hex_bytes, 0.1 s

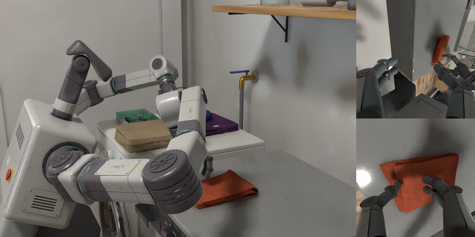R 48 522 1224, 32 94 10, 90 -33 29, 45, tips 0 -39 146, 12 22 147, -12 23 147. L -7 445 1551, 26 75 -61, 29 -66 -69, 75, tips 0 47 146, 12 -45 147, -12 -45 147. Camera 578, -1 27 96, 100 2 0

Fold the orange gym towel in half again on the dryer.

8077FE7FC80C7FF7F2C0780082D7FB800800800800800800800800800800800800670800800800800800800800800800
